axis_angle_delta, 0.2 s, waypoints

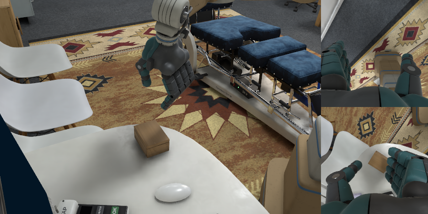R 363 -706 946, -15 -15 -98, 25 95 -18, 73, tips 0 -51 181, 43 48 184, 14 48 184, -14 48 184, -43 48 184. L 654 241 887, 0 0 -100, 0 -100 0, 156, tips 0 97 180, 43 -93 183, 14 -93 183, -14 -93 183, -43 -93 183. Camera 1085 -456 1450, -75 -26 -60, -33 94 1

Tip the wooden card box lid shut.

done
